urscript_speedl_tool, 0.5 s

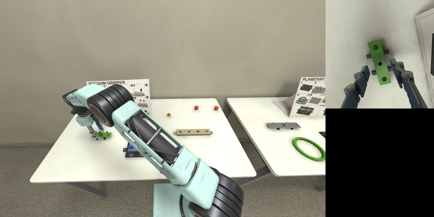R -409 618 400, 0 100 0, -3 0 100, 52. Base. Camera 675, 0 71 70, 100 0 0

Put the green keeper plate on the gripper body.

speedl(in_tool([-0.003, 0.000, 0.044, 0.00, 0.00, 0.00]), a=5)
rq_move(168)
set_base([0.000, 0.000, 0.000])
